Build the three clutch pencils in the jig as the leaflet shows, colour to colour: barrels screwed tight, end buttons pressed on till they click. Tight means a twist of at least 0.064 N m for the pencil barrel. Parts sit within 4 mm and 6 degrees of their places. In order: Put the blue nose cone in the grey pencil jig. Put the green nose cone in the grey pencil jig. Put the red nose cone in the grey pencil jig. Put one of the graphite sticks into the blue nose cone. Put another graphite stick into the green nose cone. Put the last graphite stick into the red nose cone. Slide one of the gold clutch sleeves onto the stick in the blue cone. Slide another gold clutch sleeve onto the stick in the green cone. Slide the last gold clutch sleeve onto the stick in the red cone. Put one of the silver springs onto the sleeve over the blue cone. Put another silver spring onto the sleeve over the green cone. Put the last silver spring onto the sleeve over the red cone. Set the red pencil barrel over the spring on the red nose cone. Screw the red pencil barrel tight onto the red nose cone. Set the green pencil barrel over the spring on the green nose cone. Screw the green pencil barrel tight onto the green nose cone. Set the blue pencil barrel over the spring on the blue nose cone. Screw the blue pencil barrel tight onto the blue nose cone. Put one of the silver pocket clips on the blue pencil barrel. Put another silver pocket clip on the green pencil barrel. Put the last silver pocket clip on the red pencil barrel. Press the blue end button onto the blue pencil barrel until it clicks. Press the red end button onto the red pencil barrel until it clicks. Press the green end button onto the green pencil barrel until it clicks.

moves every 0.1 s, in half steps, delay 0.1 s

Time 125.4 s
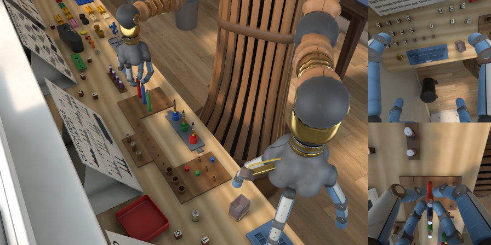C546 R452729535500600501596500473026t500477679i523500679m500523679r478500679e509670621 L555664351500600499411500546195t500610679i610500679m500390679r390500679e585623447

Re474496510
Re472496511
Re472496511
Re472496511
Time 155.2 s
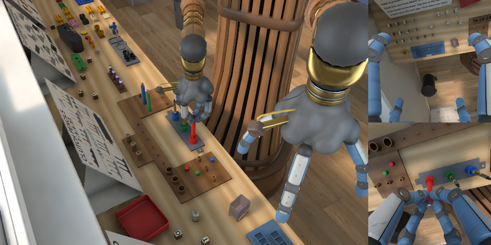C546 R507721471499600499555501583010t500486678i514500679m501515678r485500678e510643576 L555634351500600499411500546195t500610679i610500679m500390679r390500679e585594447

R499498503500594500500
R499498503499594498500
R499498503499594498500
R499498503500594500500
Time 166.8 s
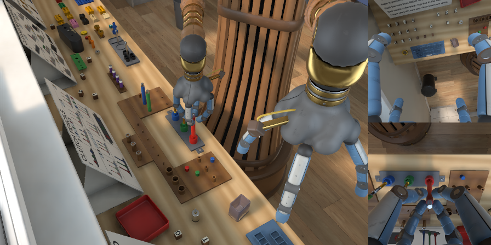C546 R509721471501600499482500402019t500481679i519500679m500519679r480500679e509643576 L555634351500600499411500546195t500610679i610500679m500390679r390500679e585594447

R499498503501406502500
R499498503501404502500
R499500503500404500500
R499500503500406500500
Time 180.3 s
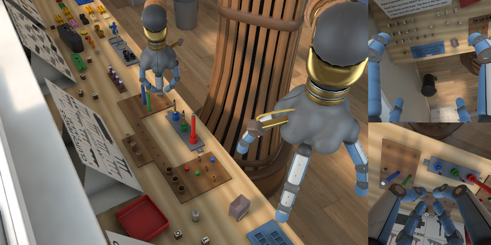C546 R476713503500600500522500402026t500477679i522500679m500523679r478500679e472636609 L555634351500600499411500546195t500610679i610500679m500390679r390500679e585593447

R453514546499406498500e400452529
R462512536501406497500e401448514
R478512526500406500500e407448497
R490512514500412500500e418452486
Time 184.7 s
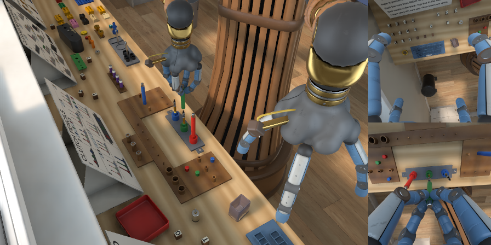C546 R498702486500600501529499596009t500485678i515500678m500514678r486500678e485642589 L555634351500600499411500546195t500610679i610500679m500390679r390500679e585594447

Re512502498
hold
R500498504498500501500
hold
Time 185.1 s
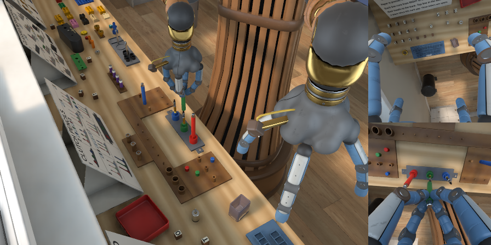C546 R498703486499600500520500598009t500485678i515500678m500514678r486500678e488642589 L555634351500600499411500546195t500610679i610500679m500390679r390500679e585594447

hold
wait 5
R500500504
R498506507t500513492m499482489r519499488
R498508505
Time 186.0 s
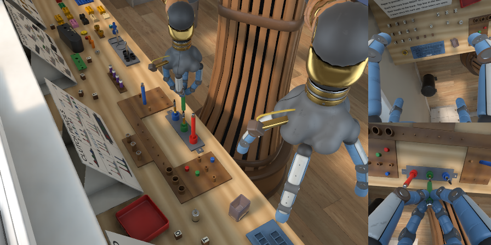C546 R498704486499600500520501598009t500485678i515500678m500514678r486500678e486642590 L555634351500600499411500546195t500610679i610500679m500390679r390500679e585594447

R500506504
R500504504
R499504503
R499506503
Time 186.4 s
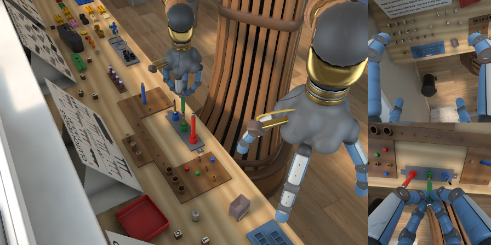C546 R498705486499600500520501598009t500486678i515500678m500514678r486500678e485642590 L555634351500600499411500546195t500610679i610500679m500390679r390500679e585594447

R501508504
R501510504
R501510502
R501508502
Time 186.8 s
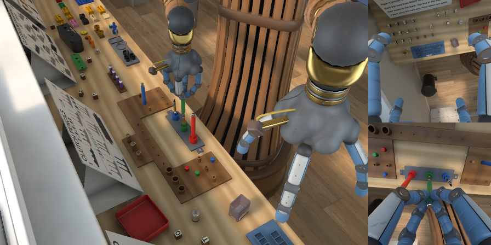C546 R498707486499600500520501598009t500486678i515500678m500514678r486500678e485642590 L555634351500600499411500546195t500610679i610500679m500390679r390500679e585594447

R501508502
R501510504
R501510504
R501510504
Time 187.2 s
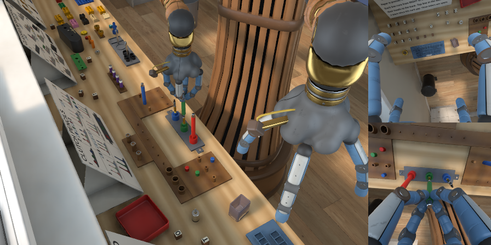C546 R498709486499600500520500598009t500486678i515500678m500514678r486500678e485642590 L555634351500600499411500546195t500610679i610500679m500390679r390500679e585594447

R501510502
R501508502
R501508504
R501510504
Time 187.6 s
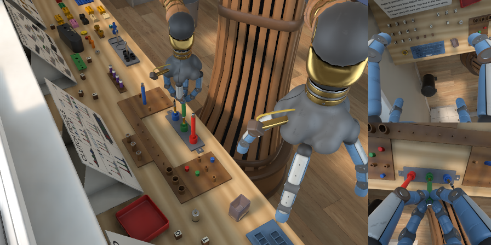C546 R498712486499600500520501598009t500486678i515500678m500514678r486500678e485642590 L555634351500600499411500546195t500610679i610500679m500390679r390500679e585594447

R499510503
R498510501
R500510500
R501510502
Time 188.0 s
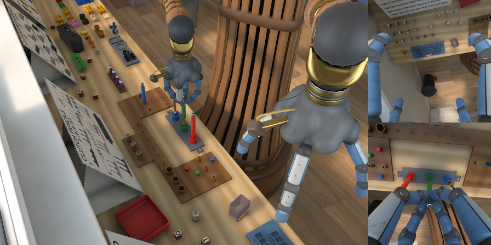C546 R498714486499600500520501598009t500486678i515500678m500514678r486500678e485642590 L555634351500600499411500546195t500610679i610500679m500390679r390500679e585594447

R500508504
R500508504
R501510504
R501510504
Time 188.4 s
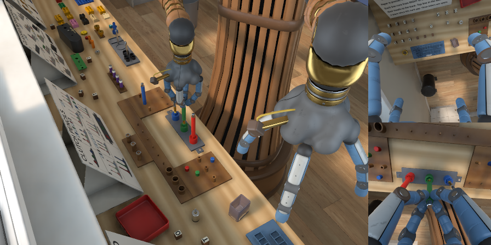C546 R498717486499600500520501598009t500486678i515500678m500514678r486500678e486642590 L555634351500600499411500546195t500610679i610500679m500390679r390500679e585594447

R499510503
R499510503t501513492m498482489r519498488
R501510502
R501508502
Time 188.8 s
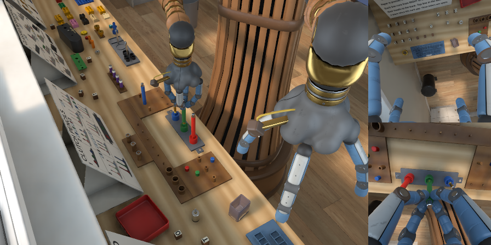C546 R498719486499600500520501598009t500486678i515500678m500514678r486500678e486642590 L555634351500600499411500546195t500610679i610500679m500390679r390500679e585594447

R499506503
R499504503
hold
hold
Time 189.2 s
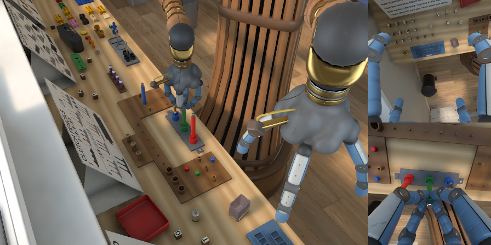C546 R498721486499600499520501598009t500486678i514500678m500514678r486500678e486642590 L555634351500600499411500546195t500610679i610500679m500390679r390500679e585594447

hold
R499502503500544500500t501512493i483499490m499483490r518498489
R500502504500588500500t501511493i485499491m499485491r516498490
R501502504500602500500t501511494i486499492m499486492r516498491
R501502502500600500500t501510494m499487492r515498491
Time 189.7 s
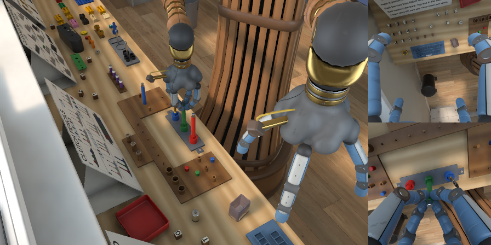C546 R498721487499600500558501581009t500485678i515500678m500514678r486500678e489643591 L555634351500600499411500546195t500610679i610500679m500390679r390500679e585593447

R501502502500600500500t501510494e525502493
R499502503502600499500i487500493m499487493
R500502504502598499500r514498492
R501502504500598500500
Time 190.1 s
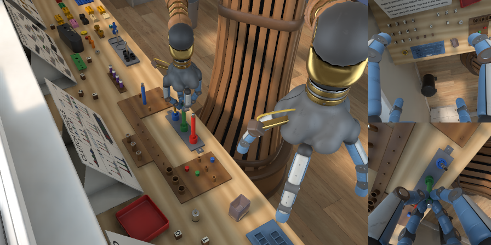C546 R499721487500600501598500519010t500485678i515500678m500514678r486500678e494643591 L555634351500600499411500546195t500610679i610500679m500390679r390500679e585593447

R501502502500596500500
R501502502500594500500
R499502503500596500500
R499502503502596499500e510502492
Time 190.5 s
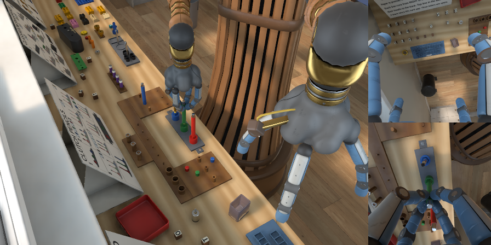C546 R500721487500600500586500449010t500485678i515500678m500514678r486500678e497644591 L555634351500600499411500546195t500610679i610500679m500390679r390500679e585593447

R501502502502596499500
R501502504500594500500
R500502504500594500500
R500502504500596500500
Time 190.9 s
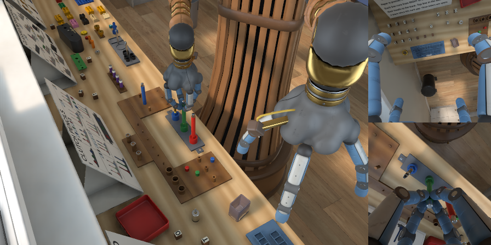C546 R501721487501600500531500405010t500485678i515500678m500514678r486500678e498644591 L555634351500600499411500546195t500610679i610500679m500390679r390500679e585593447

R501502502500596500500
R501502502502596499500
R499502503502596499500
R497502503500594500500
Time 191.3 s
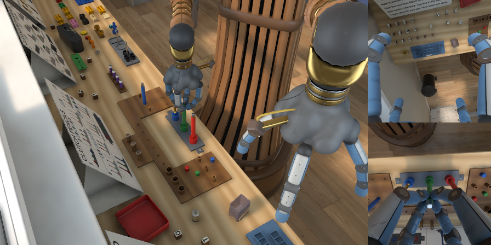C546 R501721486501600500459500409010t500485678i515500678m500514678r486500678e500644591 L555634351500600499411500546195t500610679i610500679m500390679r390500679e585593447

R500502504500594500500
R500504504500596500500e502500493
R500504504500596500500
R501504504500594500500
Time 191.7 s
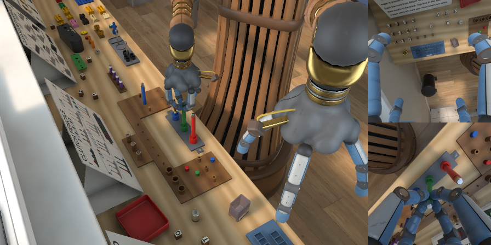C546 R500721485500600499409500459010t500485678i515500678m500514678r486500678e501644591 L555634351500600499411500546195t500610679i610500679m500390679r390500679e585593447

R500504504500596500500
R500504504500596500500
R500504504500596500500t501508496i489499494m499489494r512499493
R500504504500596500500t500503499i495500498m500496498r505500498
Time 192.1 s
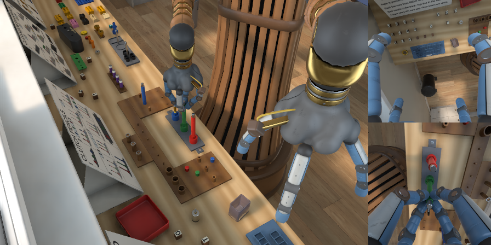C546 R499721485500600499404500530010t500485678i515500678m500514678r486500678e501644591 L555634351500600499411500546195t500610679i610500679m500390679r390500679e585593447

R501504502499594498500t500499500i501500500m500501500r499500500
R501504502499584498500r499500500
R500504504500564500500t500498500i502500500m500502500r498500500
R501502504500518500500t500498500i502500500m500502500r498500500
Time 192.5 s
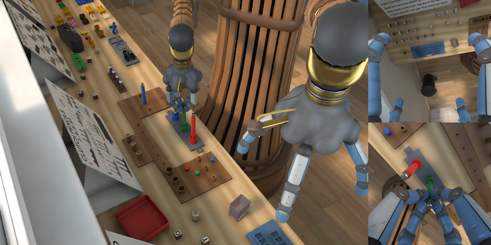C546 R498721485500600499443501582013t500484678i516500679m500516679r484500679e502644591 L555634351500600499411500546195t500610679i610500679m500390679r390500679e585593447

R499498503500456500500
R499498503500418500500e495500491
R501498502500406500500i501500500m500502500r498500500
R501498502500406500500t500499500i501500500
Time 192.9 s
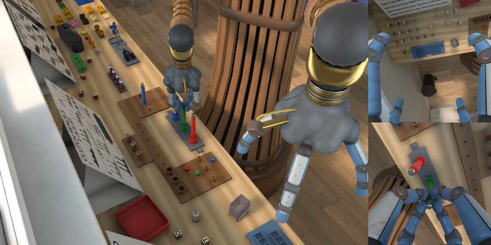C546 R499721485500600499417501556016t500482678i518500679m500518679r482500679e502644591 L555634351500600499411500546195t500610679i610500679m500390679r390500679e585593447

R499498503500406500500i502500500
R501500502500406500500
R501500502500406500500m500501500
R499498503500406500500
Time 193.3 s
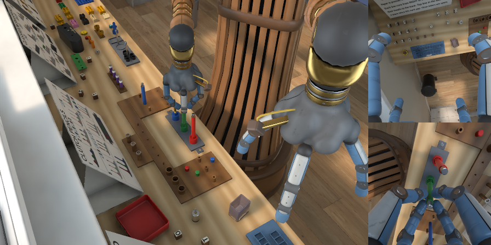C546 R500721485501600499401500487019t500481678i520500679m500519679r481500679e501644591 L555634351500600499411500546195t500610679i610500679m500390679r390500679e585593447

R499498503500406500500t500499501
R499498503500406500500e493500494
R498500501500406500500
R500500500500406500500
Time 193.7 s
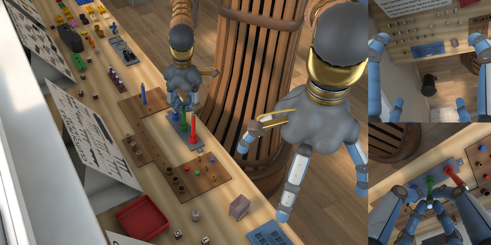C546 R500721486501600500435500424020t500480679i520500679m500520679r481500679e500644591 L555634351500600499411500546195t500610679i610500679m500390679r390500679e585593447

R499498503500408500500
R501498502500406500500
R499498503500406500500
R499500503500406500500
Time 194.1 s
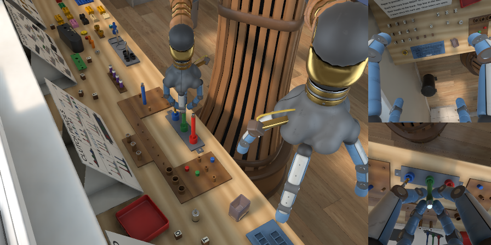C546 R500721486501600501510501401020t500480679i520500679m500520679r481500679e499644591 L555634351500600499411500546195t500610679i610500679m500390679r390500679e585593447

R499500503500406500500
R500498504500406500500e492498495
R500498504500406500500
R501500502500406500500
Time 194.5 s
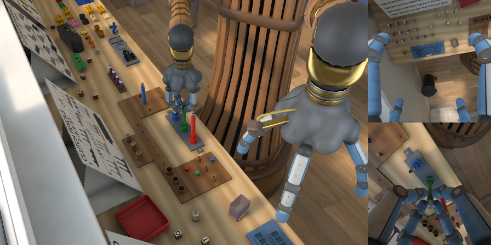C546 R500721487500600501574501433020t500480679i520500679m500520679r481500679e497644591 L555634351500600499411500546195t500610679i610500679m500390679r390500679e585593447

R501500502499408498500
R501498502497408499500
R499498503498406501500
R501498502500402500500e491500493
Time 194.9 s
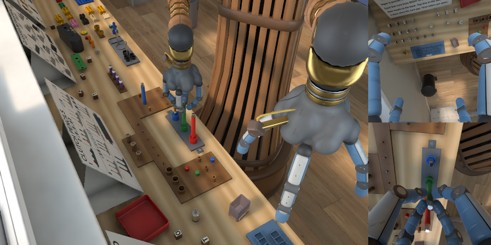C546 R499721488500600501599500489020t500480679i520500679m500520679r481500679e496644591 L555634351500600499411500546195t500610679i610500679m500390679r390500679e585593447

R501498502500402500500
R501500504498402501500
R500500504498402501500
R499498503500402500500
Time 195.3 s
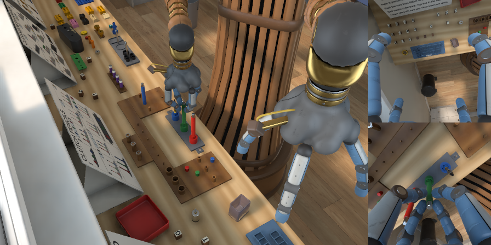C546 R498721487499600501580500560020t500480679i520500679m500520679r481500679e493643591 L555634351500600499411500546195t500610679i610500679m500390679r390500679e585593447

R501498502500404500500t500503500i498500500m500498500r502500500e485498493
R499498503500424500500t500506500i496500500m500496500r505500500
R499498503499446498500m500495500
R499498503499470498500t500506500i495500500m500495500r505500500
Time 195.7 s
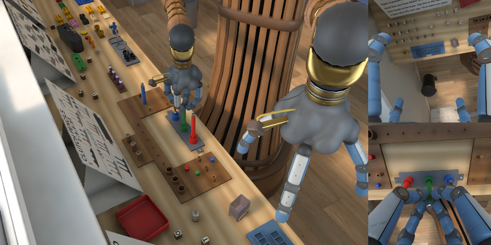C546 R498721487499600501528500596014t500484679i518500679m500518679r483500679e489643590 L555634351500600499411500546195t500610679i610500679m500390679r390500679e585594447

Rt500501500i495500500m500499500
R501500502498500501500t500503498i498500499m500497498r503500498
Rt500506496i493500496m500491495r509500495
Rt500510494i488500492m500486492r514500492
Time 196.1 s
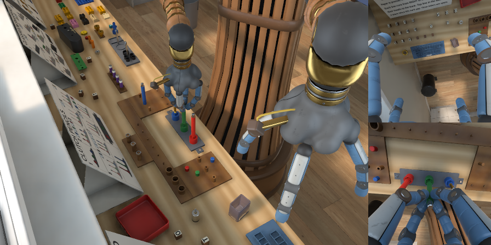C546 R498721486499600500519500598011t500486679i516500679m500517679r485500679e488642590 L555634351500600499411500546195t500610679i610500679m500390679r390500679e585594447

R500498504500506500500t500508496i490500494m500488494r511500494
R501498504500538500500m500489494
R501500502500576500500
R501500502500596500500t500508496i489500494m500488494r512500494
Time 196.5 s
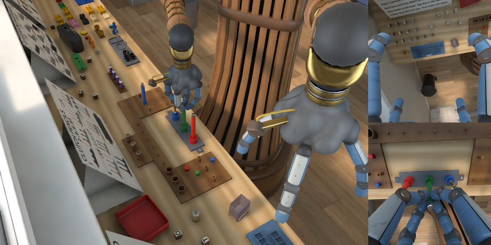C546 R498721487499600500539500592010t500486679i515500678m500516679r486500679e489643591 L555634351500600499411500546195t500610679i610500679m500390679r390500679e585594447

R499498503500600500500t500509495i488500493m500486493r513500493
R499498503500598500500t500510494i486500492m500485491r515500491e519502495
R501500502500598500500
R501500502500598500500i486501492
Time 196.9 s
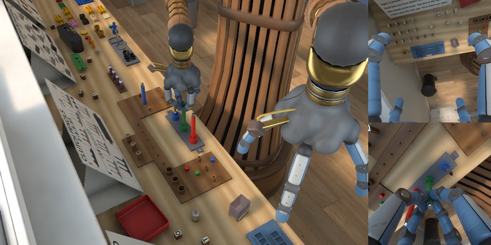C546 R498721487500600500592500540010t500486679i515500678m501516679r486500679e493643591 L555634351500600499411500546195t500610679i610500679m500390679r390500679e585594447

R499498503500596500500m499485492
R501498502502594499500
R501498502502594499500
R501500502500594500500
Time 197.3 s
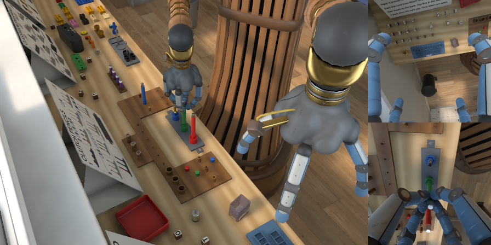C546 R500721487501600501591500459010t500487679i515500678m500516679r486500679e497644591 L555634351500600499411500546195t500610679i610500679m500390679r390500679e585593447

R501500502500594500500
R499500503500594500500e507500491
R499500503500594500500
R501498504500592500500
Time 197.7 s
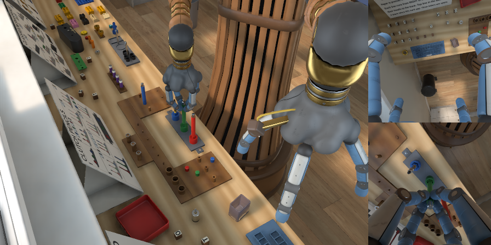C546 R500721487501600500541500409010t500487679i515500678m500516679r486500679e498644591 L555634351500600499411500546195t500610679i610500679m500390679r390500679e585593447

R499498503500594500500
R499498503500594500500
R499498503502594499500
R501500502500594500500
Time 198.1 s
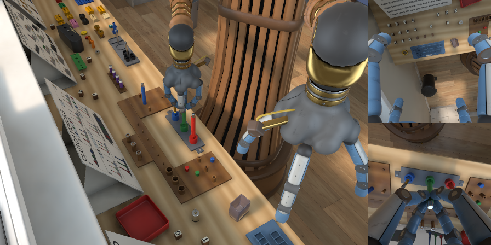C546 R500721486501600500480500402010t500487679i515500678m500516679r486500679e499644591 L555634351500600499411500546195t500610679i610500679m500390679r390500679e585593447

R501500502500594500500
R499500503500594500500
R501500502500594500500
R501498502500594500500e500500494
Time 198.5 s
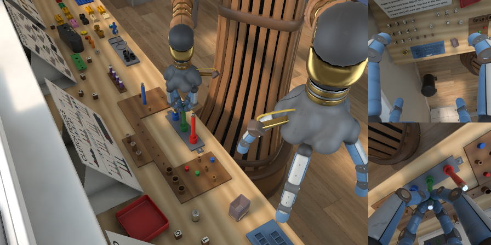C546 R500721485501600500420500441010t500487679i515500678m500516679r486500679e501644591 L555634351500600499411500546195t500610679i610500679m500390679r390500679e585593447

R499498503500594500500
R500500504500594500500
R500500504500594500500
R501498502500594500500t500509495m499486492r514501492
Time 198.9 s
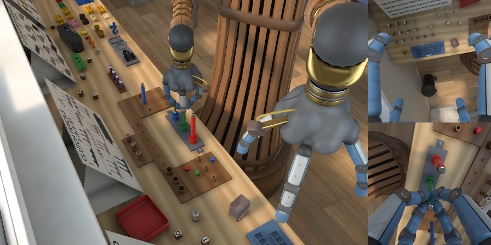C546 R499721485500600499400500509010t500487679i515500678m500516679r486500679e501644591 L555634351500600499411500546195t500610679i610500679m500390679r390500679e585593447

R501500502500594500500t500504498i493500497m500493497r507500497
R501500502500594500500t500499500i501500500m500499500r500499500
R499500503498586501500m500501500r499500500
R499500503498566501500t500499500i502500500m500502500r498500500
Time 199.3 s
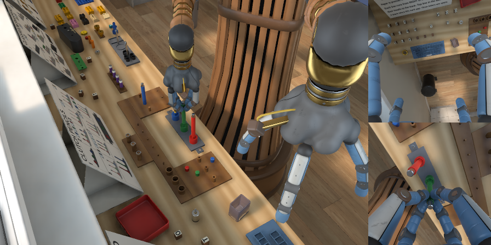C546 R498721485500600499431500572012t500485679i516499679m501516679r485500679e502644591 L555634351500600499411500546195t500610679i610500679m500390679r390500679e585593447

R499500503500528500500t500498499i502501499m500502499r498500499
R501500502500468500500t500497499i503501499m500503499r497500499
R501500504500422500500
R501498504500406500500t500497500r497500500
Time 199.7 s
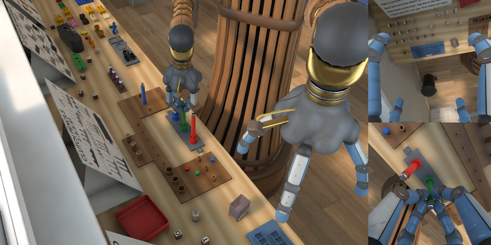C546 R498722485500600499432500573017t500483678i519500678m501519678r483500678e503644591 L555634351500600499411500546195t500610679i610500679m500390679r390500679e585593447

R501498502500406500500i500500501m499500501
R498498501500406500500i500500501e493500492
R498500501500406500500
R501500502499404498500
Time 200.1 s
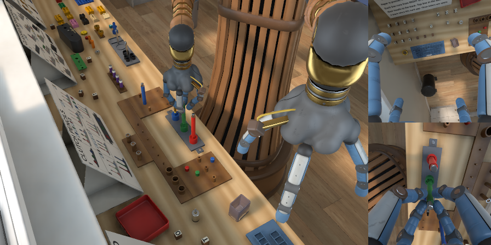C546 R499721485500600499400500509020t500480678i520500679m500520679r480500678e501644591 L555634351500600499411500546195t500610679i610500679m500390679r390500679e585593447

R499498503499406498500
R499498503500406500500
R499498503500406500500
R501500502500406500500
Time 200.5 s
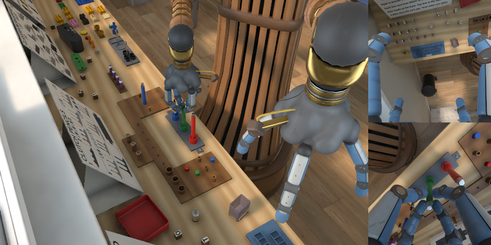C546 R500722485501600500420501440020t500480678i520500679m500520679r480500678e501644591 L555634351500600499411500546195t500610679i610500679m500390679r390500679e585593447

R501500502498406501500
R499498503498406501500
R499498503500408500500
R501500502500408500500e496500491
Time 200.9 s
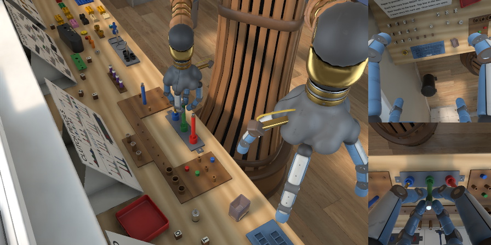C546 R500721486501600500479500402020t500480678i520500679m500520679r480500678e500644591 L555634351500600499411500546195t500610679i610500679m500390679r390500679e585593447

R501500502500406500500
R499498503500406500500
R499498503500406500500
R501498502500406500500
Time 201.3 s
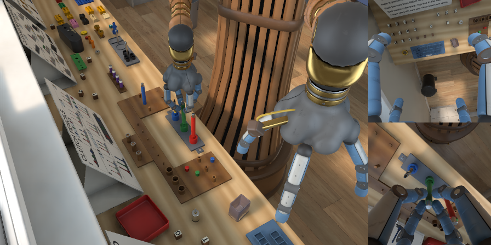C546 R500721487501600501557500418020t500480678i520500679m500520679r480500678e499644591 L555634351500600499411500546195t500610679i610500679m500390679r390500679e585593447

R501498504498406501500e493500494
R501498504498406501500
R499500503500406500500
R501498502500406500500
